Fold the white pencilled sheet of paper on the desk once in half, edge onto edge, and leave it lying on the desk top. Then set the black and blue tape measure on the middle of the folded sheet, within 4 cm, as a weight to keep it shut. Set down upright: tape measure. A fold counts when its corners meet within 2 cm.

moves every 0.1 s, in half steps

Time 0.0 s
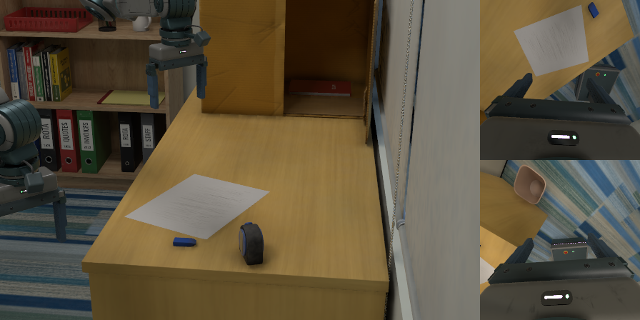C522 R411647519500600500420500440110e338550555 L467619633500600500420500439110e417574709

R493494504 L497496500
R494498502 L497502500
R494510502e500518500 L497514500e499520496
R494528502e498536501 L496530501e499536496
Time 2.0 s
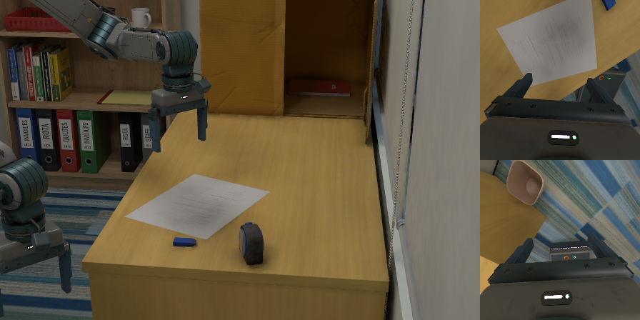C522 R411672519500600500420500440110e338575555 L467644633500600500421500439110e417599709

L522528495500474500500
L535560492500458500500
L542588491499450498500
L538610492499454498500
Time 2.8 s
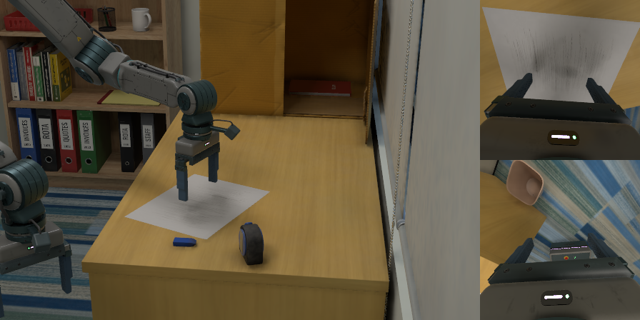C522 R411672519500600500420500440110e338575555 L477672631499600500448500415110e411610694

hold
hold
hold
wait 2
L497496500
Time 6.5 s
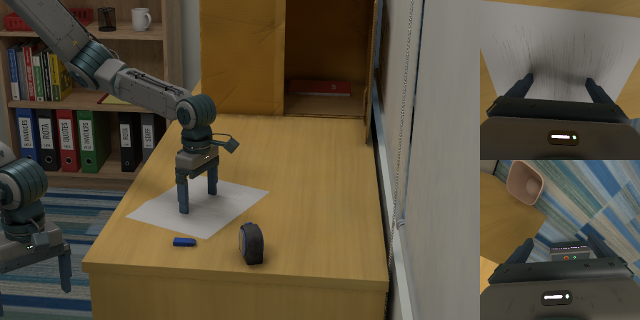C522 R411672519500600500420500440110e338575555 L476679631500600500449500414105e409613691

hold
L497500500500500500493
hold
L497500500500500500490
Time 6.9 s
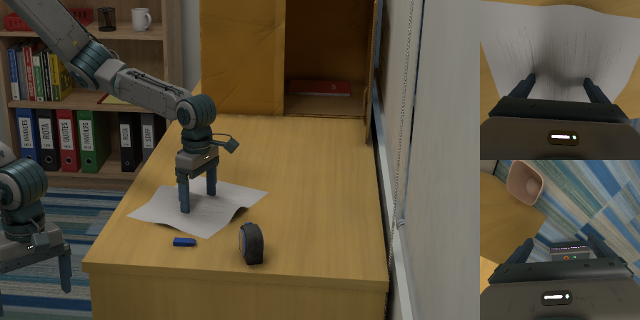C522 R411672519500600500420500440110e338575555 L476679631500600500449500414098e409613691

hold
hold
hold
L498500501500500500490
hold
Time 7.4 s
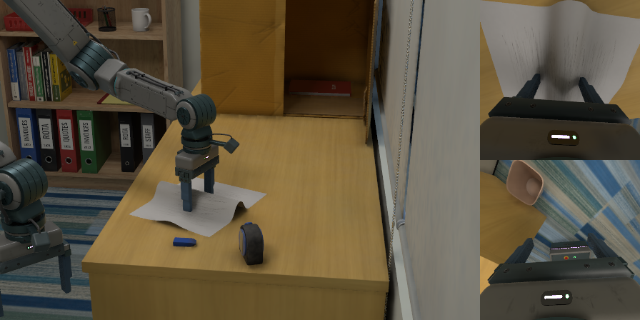C522 R411672519500600500420500440110e338575555 L476679631500600500449500414078e409613691

hold
hold
L498502501500500500492
hold
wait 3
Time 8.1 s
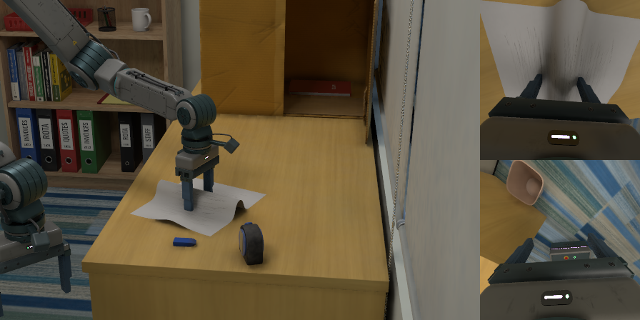C522 R411672519500600500420500440110e338575555 L476679631500600500449500414070e409613691

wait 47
L498502501500500500490
hold
hold
hold
L497502500500500500497
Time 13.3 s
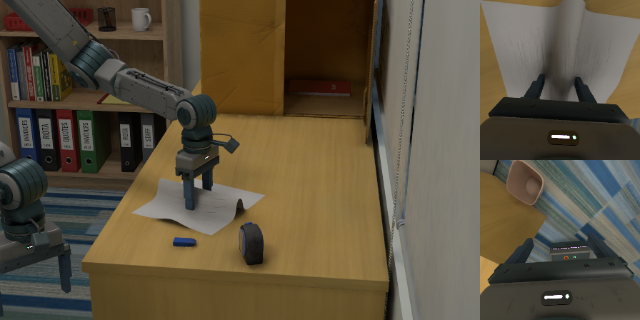C522 R411672519500600500420500440110e338575555 L477679631500600500449500414058e409613691

hold
L497500500500500500492
L497496500
L498490501500500500490
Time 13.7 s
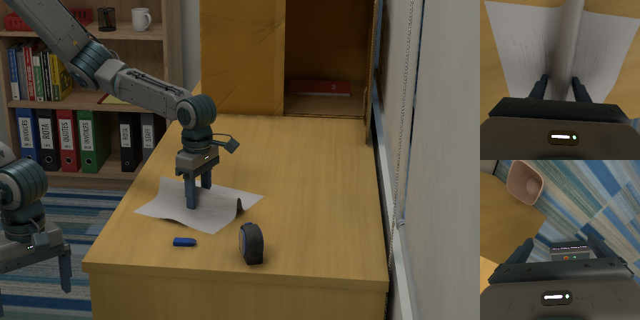C522 R411672519500600500420500440110e338575555 L476679631500600500449500414041e409613691

L498484501
L498478501500500500490
L496474501
L496470501499500498490
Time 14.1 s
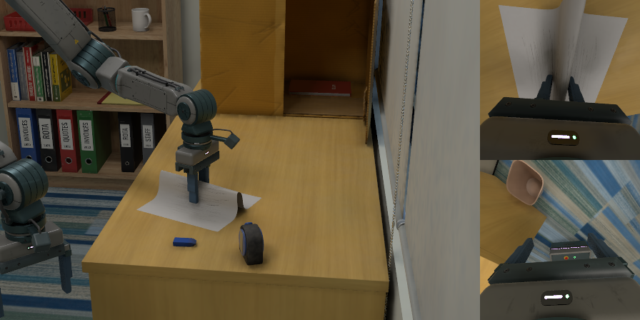C522 R411672519500600500420500440110e338575555 L476676631500600500449500414021e410612692

L497466500
L498462501500500500493
L498458501
L497454500500500500493
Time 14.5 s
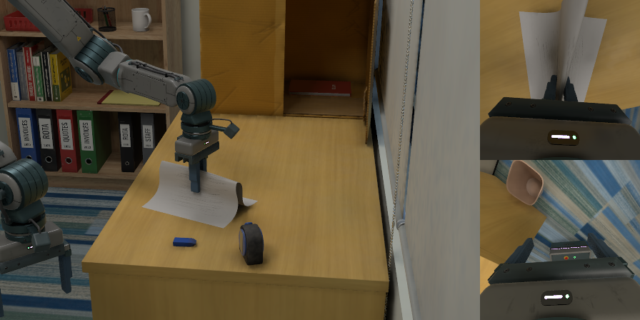C522 R411672519500600500420500440110e338575555 L477670631500600500449500414004e411610694

L497452500500500500493
L497450500500500500495
L498450501502500499500
L498452501509500495500
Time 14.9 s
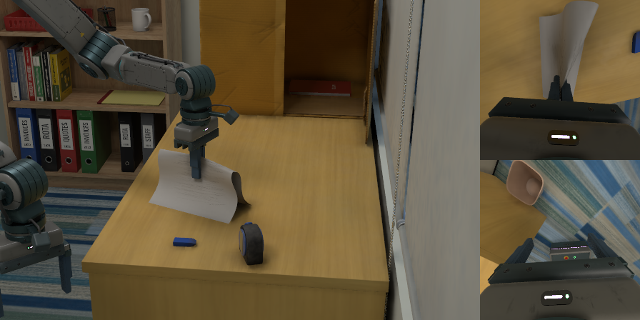C522 R411672519500600500420500440110e338575555 L477662631501600500449501414002e413608697

L499454506518498490500
L503460510528500484500
L507468515535500479500
L509480521539500475500
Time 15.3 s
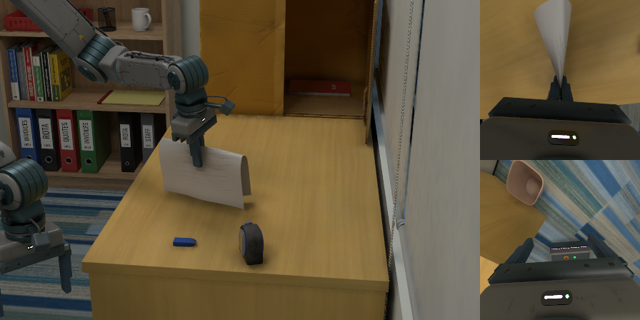C522 R411672519500600500420500440110e338575555 L478655633510598517450519416002e413609693

L512490527542500475500
L513498528544500474500
L514504530544500474500
L514512530544500474500
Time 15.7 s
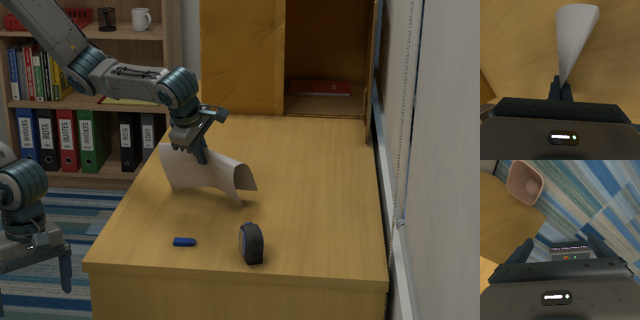C522 R411672519500600500420500440110e338575555 L480656637522590538454544423002e408615685

L514516530542500473500
L515522527541500474500
L512526524541500474500
L510532518540500477500
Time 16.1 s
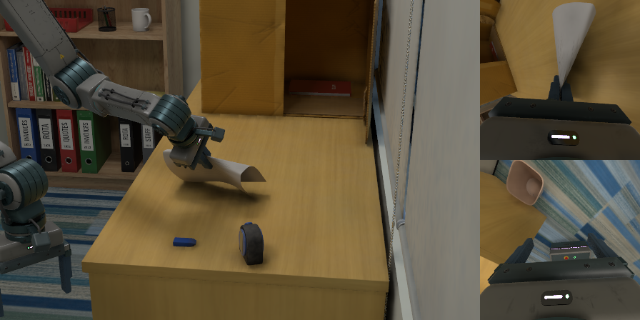C522 R411672519500600500420500440110e338575555 L483660642536571560464570439002e402620676

L505536512536500478500
L501538504529500481500
L496540498518502487500
L494536492
